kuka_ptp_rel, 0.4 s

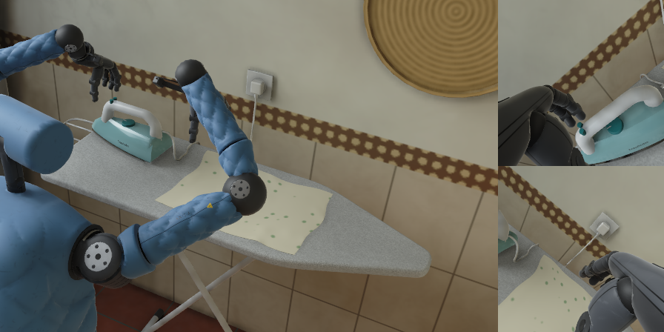R joints 145 49 -85 100 93 -97 51, 544 -249 1130, 0 0 -100, 100 0 0, 96, tips 17 -13 122, 29 106 124, 6 107 125, -18 107 121. L joints 130 28 -80 83 81 -92 52, 641 131 1083, -1 0 -100, -100 5 1, 67, tips 17 -5 124, 27 -88 125, 6 -89 125, -16 -87 121. Torso joints 177. Camera -645 -861 1930, 77 31 -56, 42 -91 7

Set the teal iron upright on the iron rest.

R: PTP_REL {A1 0.13, A2 -0.01, A3 0.07, A4 0.05, A5 0.08, A6 -0.13, A7 0.07}
L: PTP_REL {A1 -1.87, A2 -8.05, A3 -2.75, A4 -12.11, A5 -1.71, A6 5.37, A7 -4.44}
L: GRIP(54.6)
L: SET_thumb({thumb_x 0.1, thumb_y -3.4, thumb_z -0.1})
L: SET_index({index_x 0.4, index_y 1.1, index_z 0.0})
L: SET_middle({middle_x 0.0, middle_y 1.4, middle_z 0.0})
L: SET_ring({ring_x 0.3, ring_y 1.4, ring_z 0.0})
